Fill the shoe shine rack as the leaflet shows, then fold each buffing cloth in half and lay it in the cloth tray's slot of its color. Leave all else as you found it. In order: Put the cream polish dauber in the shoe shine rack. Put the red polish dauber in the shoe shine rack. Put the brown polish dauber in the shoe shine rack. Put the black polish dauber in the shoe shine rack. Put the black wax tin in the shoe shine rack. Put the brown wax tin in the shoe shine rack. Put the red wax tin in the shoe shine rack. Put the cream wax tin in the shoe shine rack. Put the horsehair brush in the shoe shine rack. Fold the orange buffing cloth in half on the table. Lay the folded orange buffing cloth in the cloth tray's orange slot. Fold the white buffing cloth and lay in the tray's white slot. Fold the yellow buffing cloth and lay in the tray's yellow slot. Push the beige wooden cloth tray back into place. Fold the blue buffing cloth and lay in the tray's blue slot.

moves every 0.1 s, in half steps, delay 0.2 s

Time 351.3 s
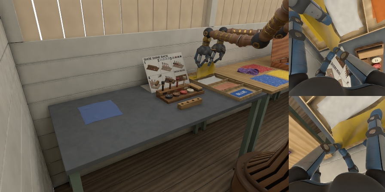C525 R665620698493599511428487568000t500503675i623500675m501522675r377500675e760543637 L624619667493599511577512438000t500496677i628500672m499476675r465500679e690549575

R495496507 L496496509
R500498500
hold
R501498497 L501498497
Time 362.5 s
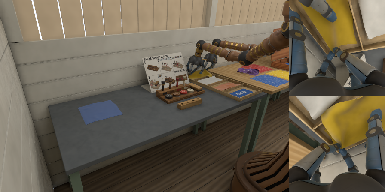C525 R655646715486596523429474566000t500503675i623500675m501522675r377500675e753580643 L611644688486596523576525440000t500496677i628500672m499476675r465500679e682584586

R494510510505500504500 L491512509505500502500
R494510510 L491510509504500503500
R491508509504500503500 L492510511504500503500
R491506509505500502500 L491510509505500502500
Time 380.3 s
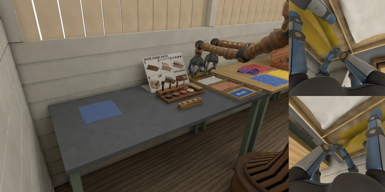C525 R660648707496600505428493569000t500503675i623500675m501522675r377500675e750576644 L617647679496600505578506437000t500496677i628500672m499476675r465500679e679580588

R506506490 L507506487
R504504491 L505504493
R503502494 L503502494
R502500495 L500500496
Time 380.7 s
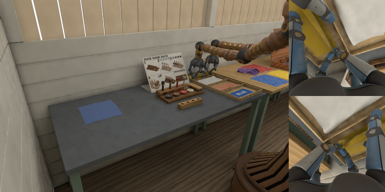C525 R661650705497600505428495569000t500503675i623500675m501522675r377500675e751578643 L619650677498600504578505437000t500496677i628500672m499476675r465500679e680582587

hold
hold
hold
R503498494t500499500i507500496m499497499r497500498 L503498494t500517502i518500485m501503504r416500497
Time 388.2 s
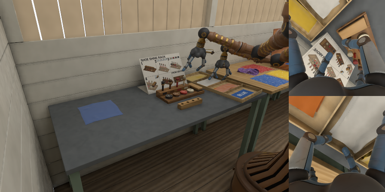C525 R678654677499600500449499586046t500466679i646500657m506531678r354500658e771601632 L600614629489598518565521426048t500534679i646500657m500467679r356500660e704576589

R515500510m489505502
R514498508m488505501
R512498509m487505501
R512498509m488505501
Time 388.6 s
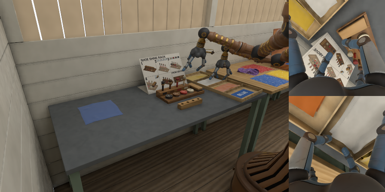C525 R680654679499600500449499586046t500466679i646500657m504532679r354500658e773601633 L601614629489598518564521426048t500534679i646500657m500467679r356500660e705576589

R512498509m489506501
R509498509
R507496505
R506496503m493505501
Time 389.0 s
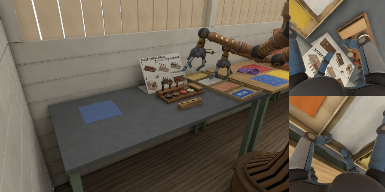C525 R682654681500600500450500586047t500466679i646500657m498533679r354500658e773601633 L601614629489598518564521426048t500534679i646500657m500467679r356500660e705576589

R504498503m495504501
hold
Rm497503501
hold
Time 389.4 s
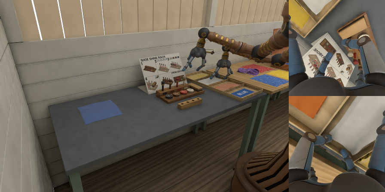C525 R682654681500600500450500587049t500466679i646500657m497535679r354500658e774601633 L601614629489598518564521426048t500534679i646500657m500467679r356500660e705576589

Rm498503501
R499492498500502500500m498503501
R495486496m499502501
R493472495
R493460495m501500500
R493452492m503498499
R491448491m503497499e490478519
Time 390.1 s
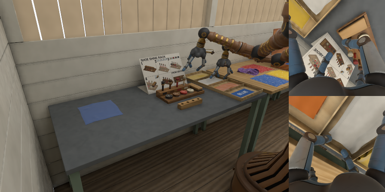C525 R681650681500600500451500587051t500466679i646500657m496537680r354500658e773599634 L601614629489598518564521426048t500534679i646500657m500467679r356500660e705576590

R486450487m502497499
R481452483
R475456475503496501500m501499500e485474518
R471460473505492502500e491466525
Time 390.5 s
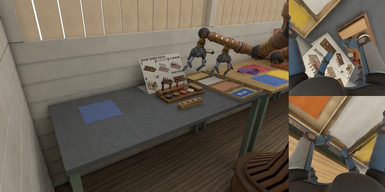C525 R679640679499600500451500587049t500466679i646500657m499534679r354500658e770596637 L601614629489598518564521426048t500534679i646500657m500467679r356500660e705576590

R471460473505490502500e493462529
R471460473504490503500e493460529
R471460473505490504500e493456529
R472460474506490503500e493454529
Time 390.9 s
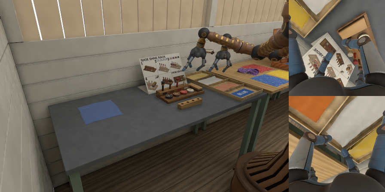C525 R673631674498600504446496584048t500466679i646500657m500534679r354500658e769589643 L601614629489598518564521426048t500534679i646500657m500467679r356500660e705576590

R469462474506490503500e488452527
R467466473505490504500e484454525
R462472473505488504500e477466515
R461478471505488502500
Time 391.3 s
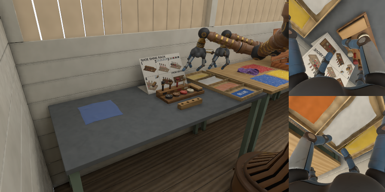C525 R666623669496600509440490579048t500466679i646500657m500534679r354500658e768579649 L601614629489598518564521426048t500534679i646500657m500467679r356500660e705576589

R458482471506490503500
R458480471506490503500
R458480471506488503500
R458480471506490503500
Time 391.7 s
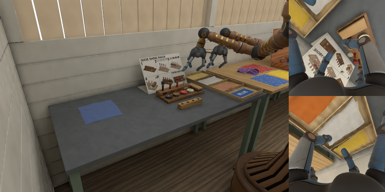C525 R657618663493599513434486573048t500466679i646500657m500534679r354500658e761575649 L601614629489598518564521426048t500534679i646500657m500467679r356500660e705576590

R465484474506492503500
R472486479504492503500e477486499
R482490485e485486502
R490494490503498501500
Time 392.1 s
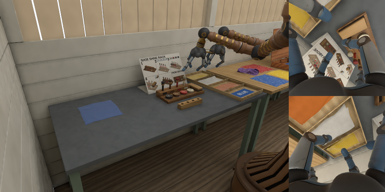C525 R648615658490598517429481567048t500466679i646500657m500534679r354500658e755573648 L601614629489598518564521426048t500534679i646500657m500467679r356500660e705576590

R494498494 L501498497
hold
hold
hold
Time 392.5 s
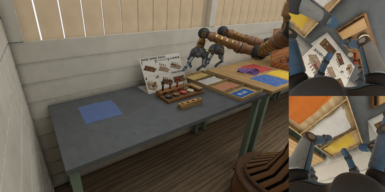C525 R646614656489598518428480566048t500466679i646500657m500534679r354500658e754571648 L601614629489598518564521426048t500534679i646500657m500467679r356500660e705576590

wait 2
B500502500
B500507500
B500513500
B500518500
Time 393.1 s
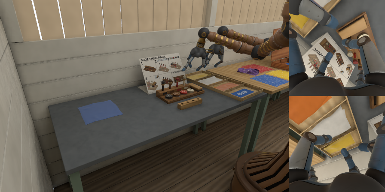C525 R645614656489598518428480566048t500466679i646500657m500534679r354500658e753572648 L600613628489598518564521426048t500534679i646500657m500467679r356500660e703576589

B500523500
B500528500
B500532500
B500536500
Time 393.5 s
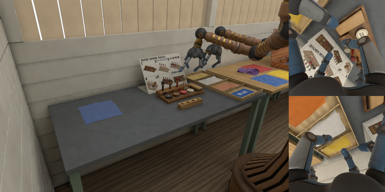C525 R636614651489598518428480566048t500466679i646500657m500534679r354500658e744572643 L591614623489598518565521426048t500534679i646500657m500467679r356500660e695576584

B499541500
B499546500
B500550501
B500553501
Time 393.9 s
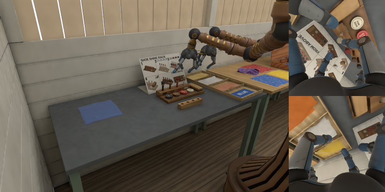C525 R622614642489598518428480566048t500466679i646500657m500534679r354500658e729572633 L576613614489598518564521426048t500534679i646500657m500467679r356500660e680576575

B500557500
B500560500
B500563500
B499565501
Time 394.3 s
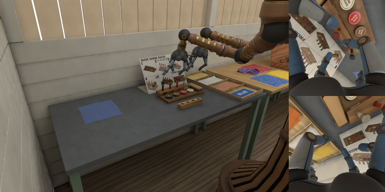C525 R600614629489598518428480566048t500466679i646500657m500534679r354500658e708572621 L554614601489598518565521426048t500534679i646500657m500467679r356500660e658576562

B499567501
B499569500
B500571500
B500572500
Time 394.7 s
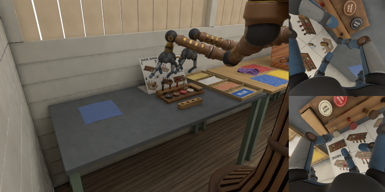C525 R571614611489598518427480566048t500466679i646500657m500534679r354500658e682572605 L526613583489598518565521427048t500534679i646500657m500467679r356500660e633576546

B500573500
B500574501
B499574501
B499573500
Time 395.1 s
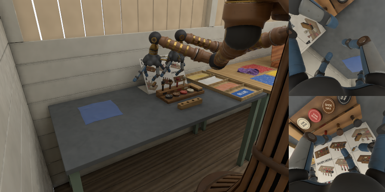C525 R542614594489598518427480566048t500466679i646500657m500534679r354500658e654572589 L497614566489598518565521427048t500534679i646500657m500467679r356500660e605576530

B500572500
B500571501
B499570501
B499568500
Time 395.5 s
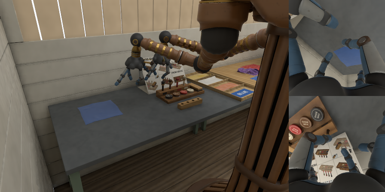C525 R518614579489598518427480566048t500466679i646500657m500534679r354500658e626572572 L473614552489598518565521427048t500534679i646500657m500467679r356500660e577576513

B500566500
B500564500
B500561500
B500558500
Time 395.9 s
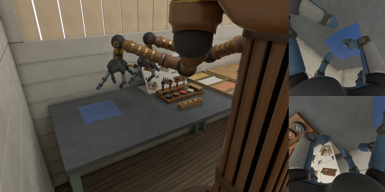C525 R493614564489598518427480566048t500466679i646500657m500534679r354500658e601572557 L448614536489598518565521427048t500534679i646500657m500467679r356500660e552576498

B500554501
B499551501
B499547500
B500543500
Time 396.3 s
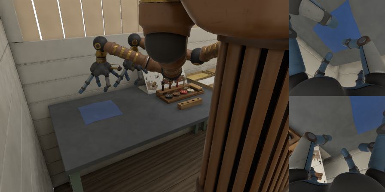C525 R472614551489598518427480565048t500466679i646500657m500534679r354500658e580572544 L427614523489598518565520427048t500534679i646500657m500467679r356500660e531576485

B500538500
B500534500
B500529500
B500525500
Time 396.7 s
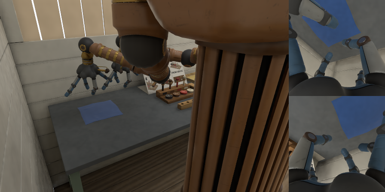C525 R457614542489598518427480566048t500466679i646500657m500534679r354500658e565572535 L412614514489598518565521427048t500534679i646500657m500467679r356500660e516576476

B500520500
B500514500
B500509500
hold
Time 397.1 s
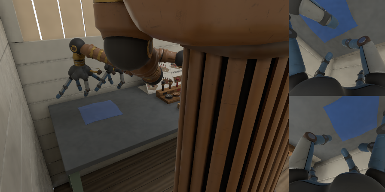C525 R449614537489598518427480565048t500466679i646500657m500534679r354500658e558572531 L403614509489598518565521427048t500534679i646500657m500467679r356500660e509576471

hold
hold
hold
hold
